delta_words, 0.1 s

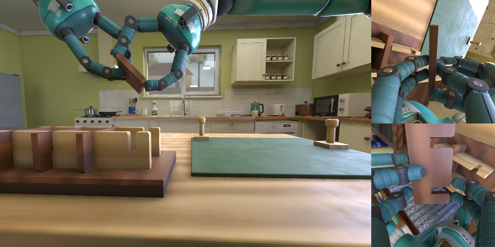R -85 -78 262, -66 71 -24, 67 70 24, 55, tips 0 -39 145, 12 34 146, -12 33 146. L -120 -85 283, 67 72 21, 67 -70 27, 3, tips 0 10 145, 12 -11 146, -12 -11 146. Base. Head -21 4. Camera 109, 0 8 100, 100 0 0

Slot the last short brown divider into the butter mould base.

R right 34 up 19 away 10 tipaway 1 tipright 3 open 15t500490500i500511500m500511500 L right 1 down 1 near 1 tipleft 1 close 3t500469480i500524487m500524487
